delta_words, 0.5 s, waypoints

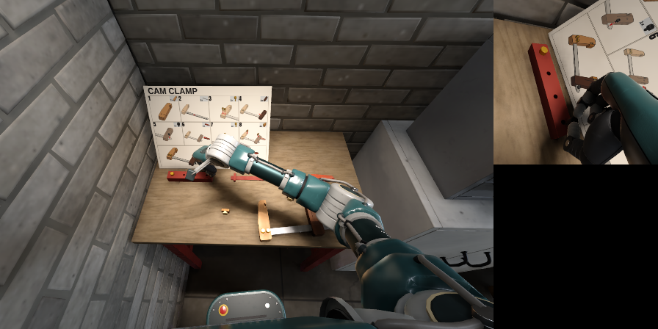R -143 624 402, 1 100 0, -70 1 71, 2, tips 18 34 107, 18 56 108, 6 44 65, -10 41 58, -22 40 52. Base. Head -5 55. Camera 674, 0 82 57, 100 0 0

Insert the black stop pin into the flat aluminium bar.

R right 75 up 9 near 34 tipnear 1 cw 6 close 2t500505498i501495498m500501498r499501498l500501498 B500500500
